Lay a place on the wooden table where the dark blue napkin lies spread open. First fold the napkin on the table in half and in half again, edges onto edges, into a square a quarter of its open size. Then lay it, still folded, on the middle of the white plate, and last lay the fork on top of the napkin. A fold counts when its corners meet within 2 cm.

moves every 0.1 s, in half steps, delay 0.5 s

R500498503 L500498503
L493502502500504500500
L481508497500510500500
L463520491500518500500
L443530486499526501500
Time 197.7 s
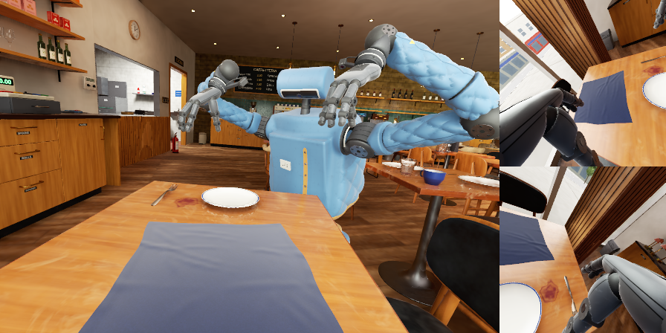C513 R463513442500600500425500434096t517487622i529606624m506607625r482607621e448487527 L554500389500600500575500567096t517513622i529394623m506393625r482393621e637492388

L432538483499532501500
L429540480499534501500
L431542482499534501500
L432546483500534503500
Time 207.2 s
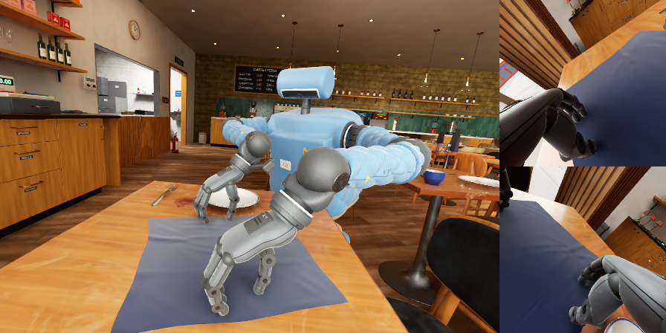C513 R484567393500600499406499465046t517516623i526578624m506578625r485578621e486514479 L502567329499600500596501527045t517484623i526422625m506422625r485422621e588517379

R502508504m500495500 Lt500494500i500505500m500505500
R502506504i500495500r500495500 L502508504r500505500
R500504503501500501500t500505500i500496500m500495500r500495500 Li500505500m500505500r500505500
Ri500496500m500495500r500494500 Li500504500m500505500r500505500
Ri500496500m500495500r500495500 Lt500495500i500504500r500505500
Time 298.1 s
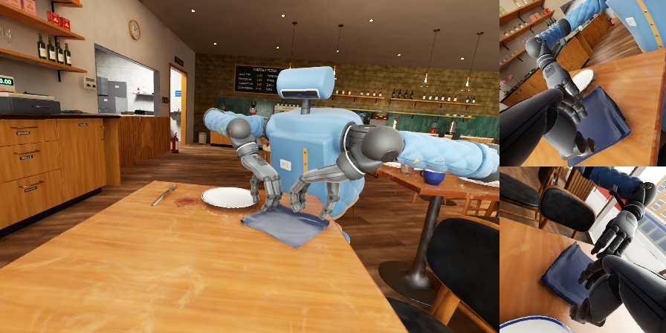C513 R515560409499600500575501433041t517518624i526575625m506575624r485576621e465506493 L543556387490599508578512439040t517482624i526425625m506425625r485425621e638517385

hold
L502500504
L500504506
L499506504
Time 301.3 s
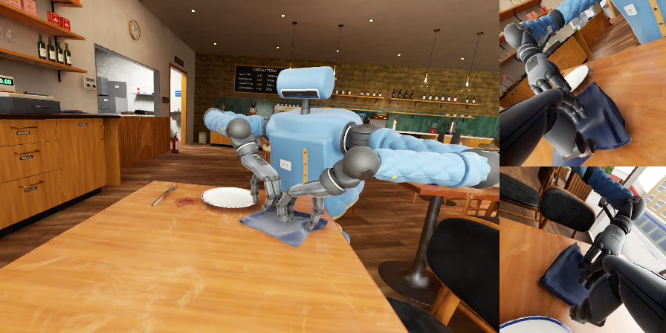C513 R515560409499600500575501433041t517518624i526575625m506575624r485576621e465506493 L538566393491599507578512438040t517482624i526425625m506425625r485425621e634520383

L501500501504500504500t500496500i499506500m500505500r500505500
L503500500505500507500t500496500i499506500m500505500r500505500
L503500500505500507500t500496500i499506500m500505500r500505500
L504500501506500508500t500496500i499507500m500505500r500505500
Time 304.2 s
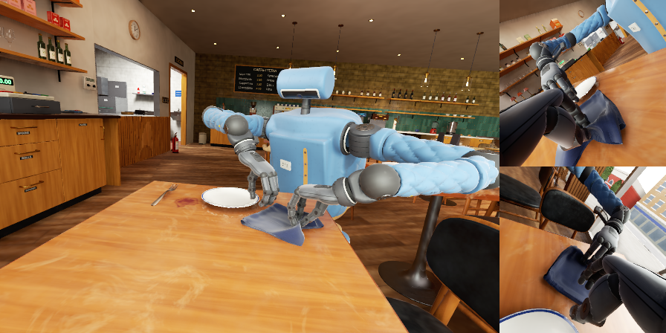C513 R512558412499600500575501433041t517518624i526575625m506575624r485576621e463505495 L538564393471593523573537442000t516465624i524449625m506448625r487452621e640521386

L500496503501500501500
hold
hold
L503500500497500497500
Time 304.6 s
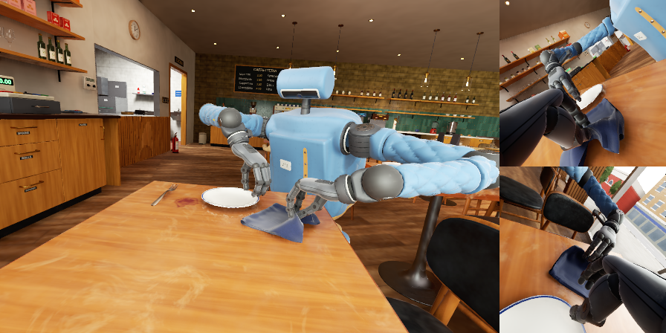C513 R507553416499600500575501433041t517518624i526575625m506575624r485576621e459502501 L536560395464589528570546445000t516464624i524449625m506448625r487452621e641521387

L508504497495500493500
L514508491492500491500
L518512486489500488500
L516516488489500485500
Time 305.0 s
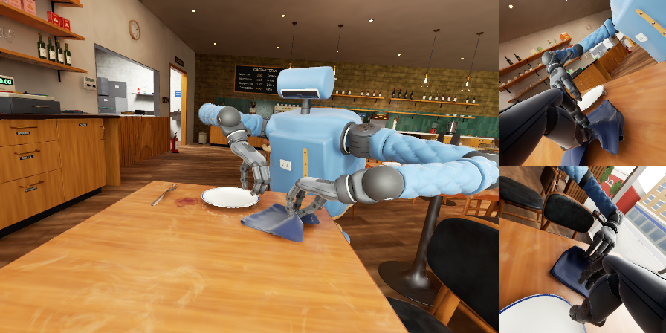C513 R506553417499600500575501433041t517518624i526575625m506575624r485576621e458502502 L536560395463588529569547445000t516464624i524449625m506448625r487452621e641522387

L514516491489498485500
L510512495491500489500
L504506498493500493500
L501502501
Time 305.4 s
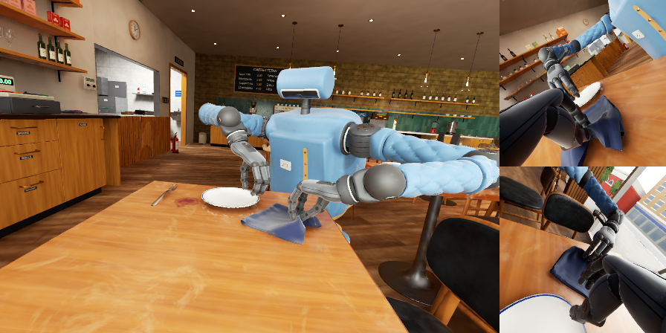C513 R506553417499600500575501433041t517518624i526575625m506575624r485576621e458502502 L538562393468591525571541443000t516464624i524449625m506448625r487452621e641521387

hold
hold
hold
L501500501t504475490i499516493m500507496r500498500
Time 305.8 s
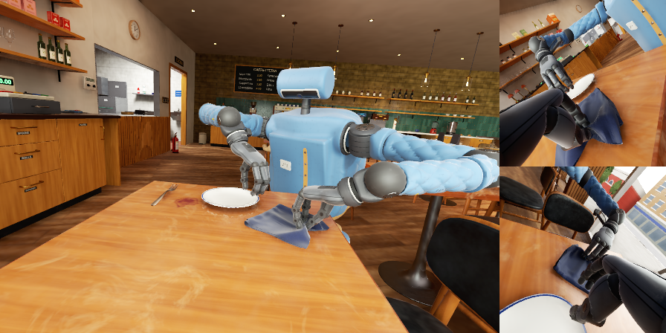C513 R506553417499600500575501433041t517518624i526575625m506575624r485576621e458502502 L541565390476595519575530441000t516465624i524449625m506448625r487452621e641521387

L501502501501502499500t502491496i500498499m500495498r499490501
L501500501498502496500t501510499i502483500m500485499r498481501
L500498500495500493500t501517500i502479499m500480500r498480500
L500496500494500492500t501521501i502481499m500484500
L500496503493500493500t500513501m500490500r499492499
L501498501493500493500t500509501i500496500r499494499
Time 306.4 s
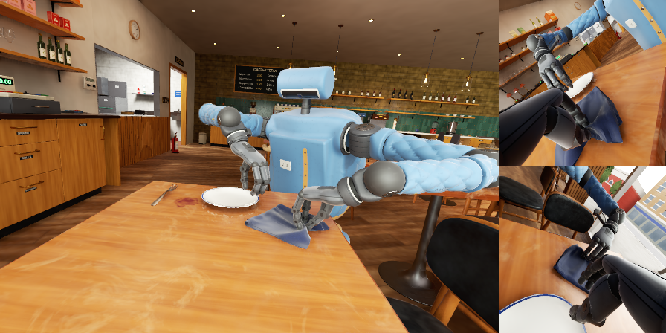C513 R506553417499600500575501433041t517518624i526575625m506575624r485576621e458502502 L541566390477596518575529441000t516465624i524449625m506448625r487452621e641521387

L501498501494500492500t499507500m500499500
L501498501495500493500t499506500
L501498501496500496500t500505500
L501498501497500497500t500503501
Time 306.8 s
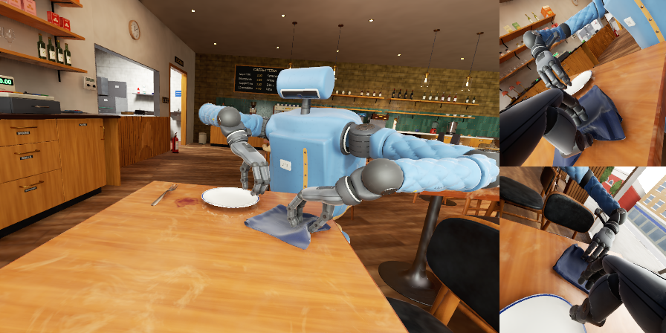C513 R507553417499600500575501433041t517518624i526575625m506575624r485576621e458502502 L542566390481597516576524440030t517475623i526429625m506429625r486432622e640521386

L501498501498500496500t500501501
L500498500498500496500
L500496500t500500501
L503490500
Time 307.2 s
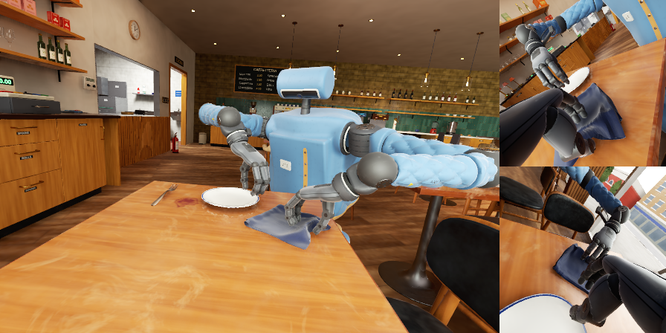C513 R506553417499600500575501433041t517518624i526575625m506575624r485576621e458502502 L542566389487598511577517439041t517483623i526425625m506425624r485426621e639520385

L504482498t500499500
L506474502t500497499
L509470505
L509474505
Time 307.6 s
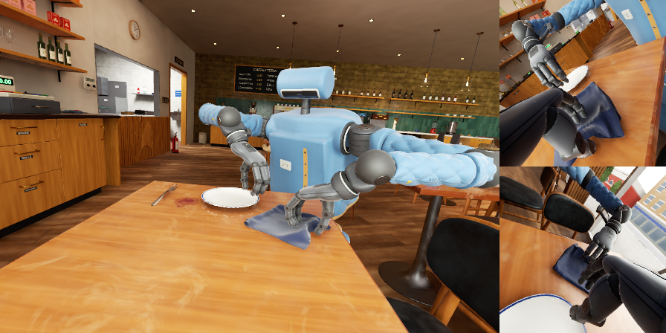C513 R507553417499600500575501433041t517518624i526575625m506575624r485576621e458502502 L542566389490599509578514439042t517484624i526425625m506425624r485426621e638520385

L509480505
L506488505
hold
hold
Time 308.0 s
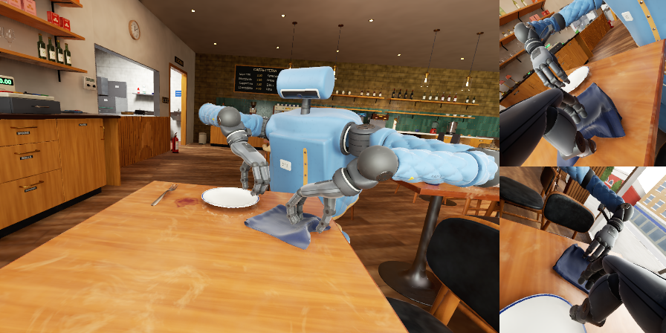C513 R506553417499600500575501433041t517518624i526575625m506575624r485576621e458502502 L543563388490599509578514438041t517483624i526425625m506425624r485426621e639520385

L500496506t500503500i500497500m500497500r500496500
L502494513500502503500t500509500i501492500m500491500r499491500
L504490520503502505500t500514500i501486500m500486500r499486500
L506490524506502508500t500517500i502484500m500483500r499484500
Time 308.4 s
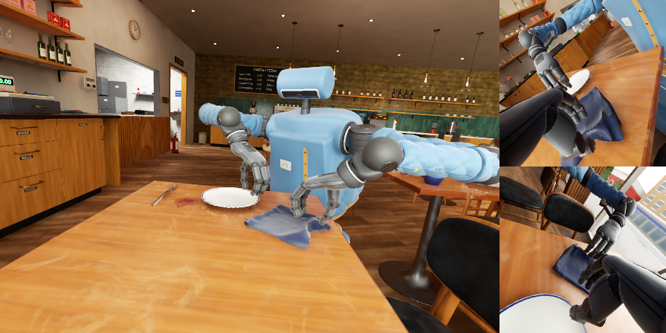C513 R506553417499600500575501433041t517518624i526575625m506575624r485576621e458502502 L545559389490599509578514439039t517481623i526425625m506425624r485426621e640519386

L507490525506504508500t500513500i501488500r499488500
L506490527506504508500
L507492528506504508500
L509494526506504508500
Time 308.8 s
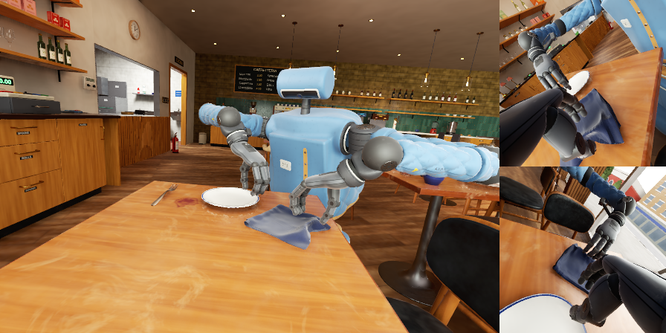C513 R506553417499600500575501433041t517518624i526575625m506575624r485576621e458502502 L545559391488599510577515438050t517486624i527420625m506420625r484420621e641518386

L510502522505502507500
L508508515
L506508511
L505506507
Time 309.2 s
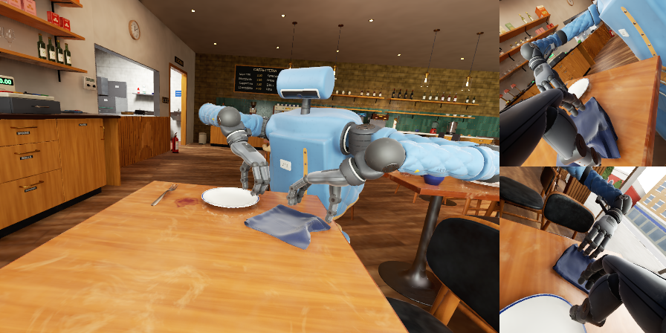C513 R506553417499600500575501433041t517518624i526575625m506575624r485576621e458502502 L546557396482597515574523437079t517501624i528406625m506406625r483406621e644518388

hold
hold
hold
L500502503
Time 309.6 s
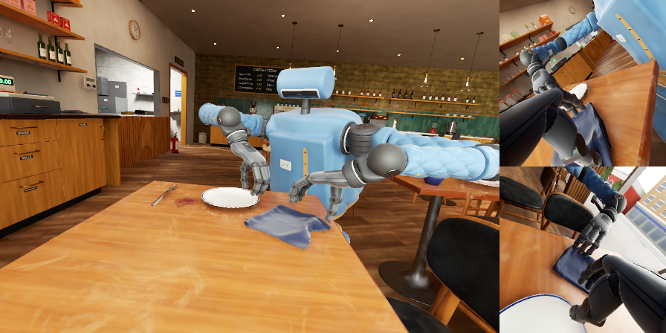C513 R507553417499600500575501433041t517518624i526575625m506575624r485576621e458502502 L548558400479596518572528437080t517502624i528406625m506405625r483405621e647517390

L502510504
L502516504
L502516504
L500512503
L500506503
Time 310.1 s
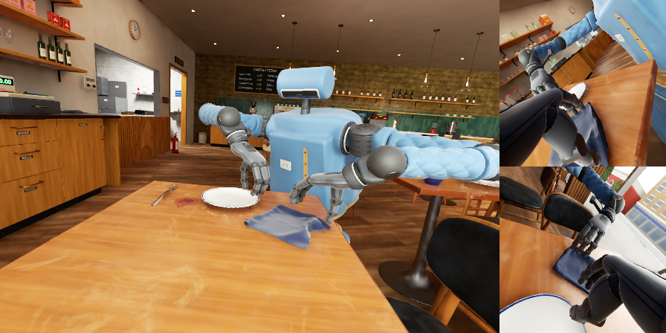C513 R507553417499600500575501433041t517518624i526575625m506575624r485576621e458502502 L548559400479596518572527437080t517502624i528406625m506405625r483405621e648517390

L500502503
L500500503
L500500503
hold
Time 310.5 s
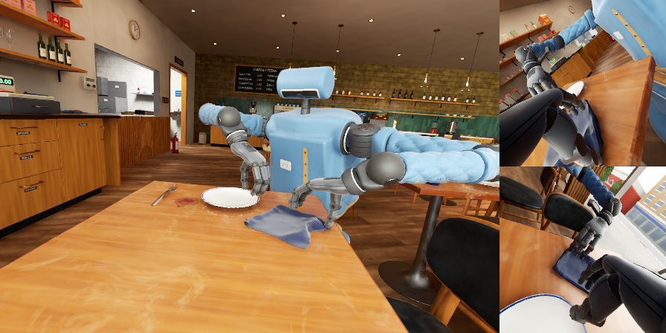C513 R507553417499600500575501433041t517518624i526575625m506575624r485576621e458502502 L549563400479596518572527437080t517502624i528406625m506405625r483405621e648517390

hold
L499500504
L498498506
L496498510t500499500
L494498513
L494498513
L494498513
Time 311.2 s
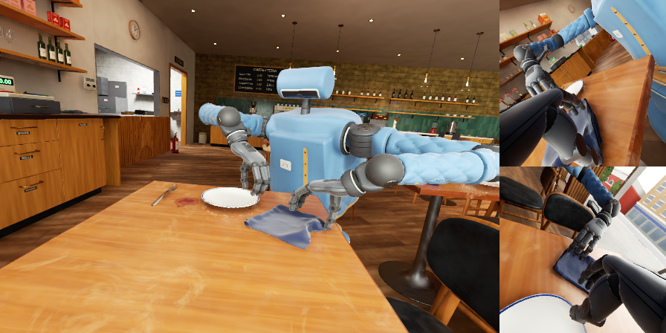C513 R506553417499600500575501433041t517518624i526575625m506575624r485576621e458502502 L548564400479596517573527437080t517502624i528406625m506405625r483405621e648518390

L494496513
L495498512
L498498509
hold
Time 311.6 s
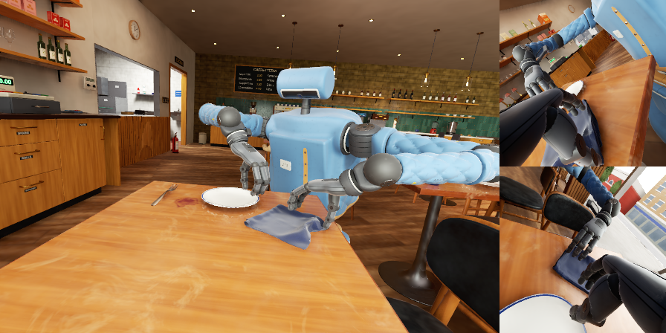C513 R507553417499600500575501433041t517518624i526575625m506575624r485576621e458502502 L547564402479596517573527437080t517502623i528406625m506405625r483405621e647518390

hold
hold
L501490501t500493500i499506500m500506500r501506500
L501480501t500488500i499511500m500511500r501512500
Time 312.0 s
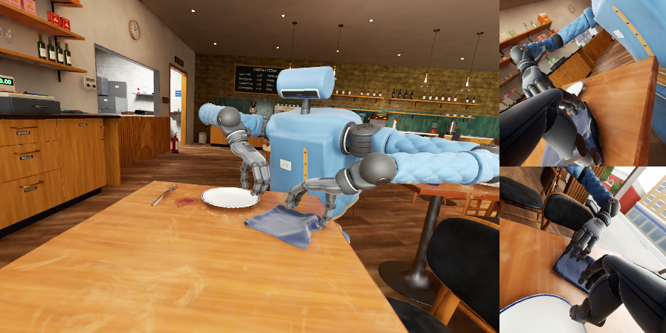C513 R507553417499600500575501433041t517518624i526575625m506575624r485576621e458502502 L546564404479596517573527437079t517501623i528406625m506405625r483405621e647518390

L500468503t500487500i499512500m500512500r501512500
L499462504499498499500t500497500i500501500m500501500r500505500
L498470509493488496500t501489500i500506500m500503500r500505500
L497484513488476492500t500497500i500504500m500504500r500503500
L494490516485470492500t500493500i500506500m500504500r500504500
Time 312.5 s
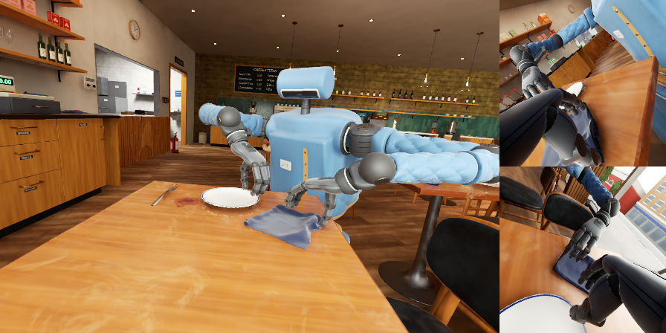C513 R506553417499600500575501433041t517518624i526575625m506575624r485576621e458502502 L546563404479596517573527437077t517500623i528407625m506406625r483406621e647518390

L493494517484468494500t500501500i500501500r500501500
L493496517484468494500m500501500
L494500516485470492500
L495506514491478495500
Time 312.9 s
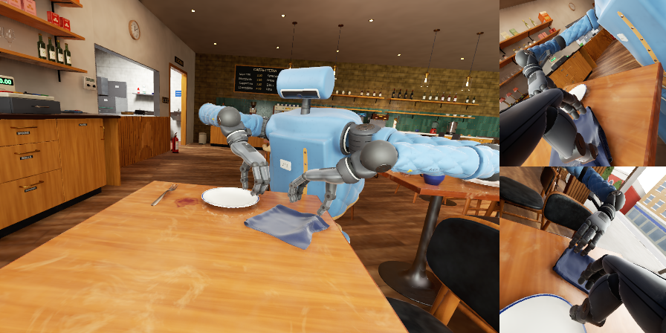C513 R506553417499600500575501433041t517518624i526575625m506575624r485576621e458502502 L546557405480597513577523441054t517487624i527417625m506416625r484418621e648516390

L496510510494488498500
L499512507
L500510506
L500504503
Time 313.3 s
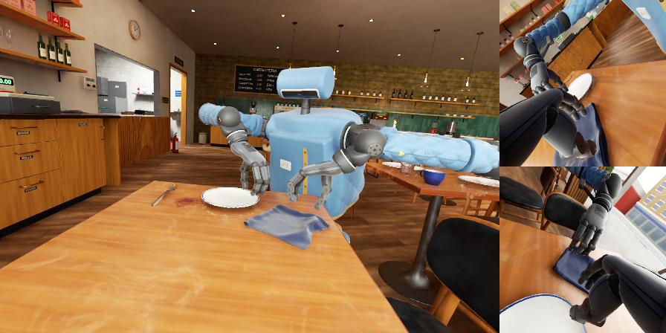C513 R506553417499600500575501433041t517518624i526575625m506575624r485576621e458502502 L545557407484599499589514456049t517485624i527420625m506419625r484420621e649515391

hold
hold
hold
L503496505502504504500
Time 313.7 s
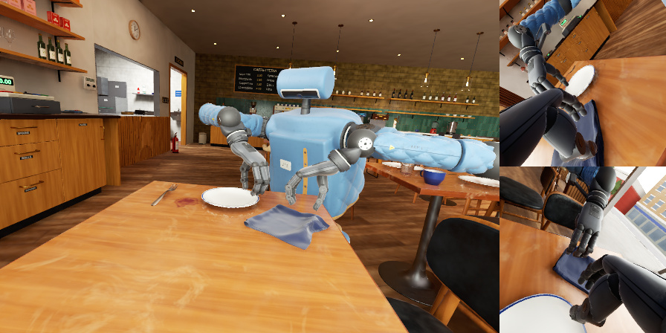C513 R506553417499600500575501433041t517518624i526575625m506575624r485576621e458502502 L544559409487599492593509466050t517486624i527420625m506419625r484420621e648516390

L509498508505510507500
L515498510509520511500
L518498513511526515500
L518500513511526515500
L513506509509522514500
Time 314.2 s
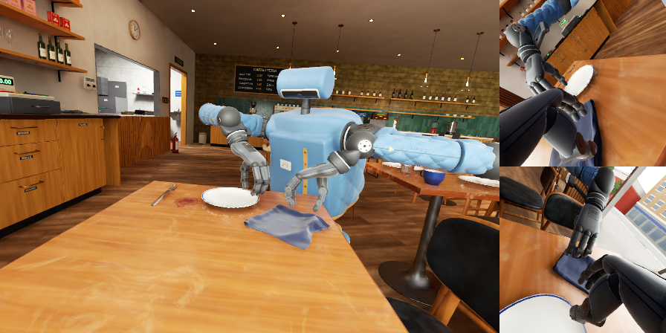C513 R507553417499600500575501433041t517518624i526575625m506575624r485576621e458502502 L544560409487599492593509465050t517486624i527420625m506419625r484420621e648516390

L504512504505512510500
L497514497502500504500
L494510495501492501500
L488502492499486501500
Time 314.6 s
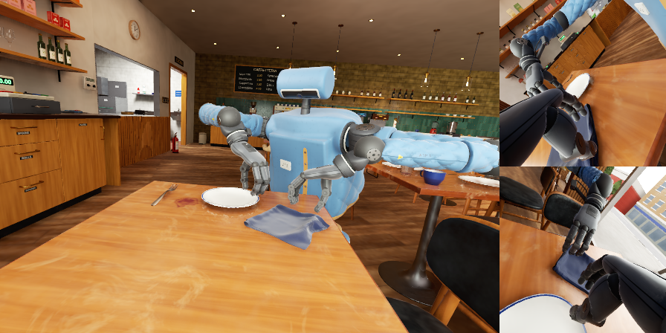C513 R507553417499600500575501433041t517518624i526575625m506575624r485576621e458502502 L547560411479598500587519454050t517486624i527420625m506420625r484420621e653514394

L487498491497484500500
L488496492497486500500
L491502495496486499500
L494506498494488498500
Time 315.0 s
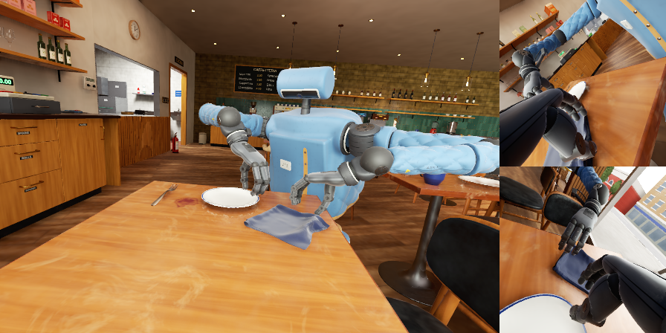C513 R506553417499600500575501433041t517518624i526575625m506575624r485576621e458502502 L548562412472596507581528448050t517486624i527420625m506420625r484420621e655514395

L497504500497490497500
L497502503499494499500
hold
hold
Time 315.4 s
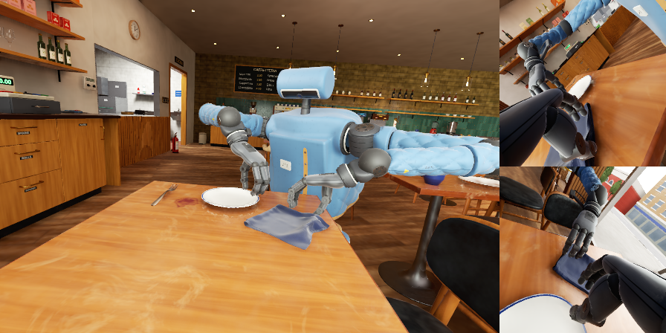C513 R506553417499600500575501433041t517518624i526575625m506575624r485576621e458502502 L545563409471596503586527456050t517486624i527420625m506420625r484420621e654514395

hold
L499500501495500493500t500501500
L497502503492498488500
L497502503494498486500
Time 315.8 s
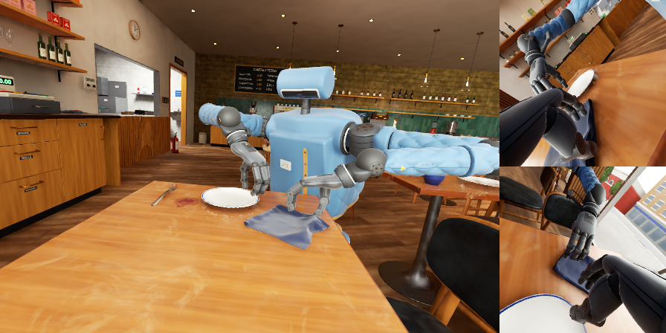C513 R507553417499600500575501433041t517518624i526575625m506575624r485576621e458502502 L544565408473596499589525462050t517486624i527420625m506420625r484420621e654514394

L497502503494498486500
L497502503494500489500
L497500503497500492500
Lt499502500
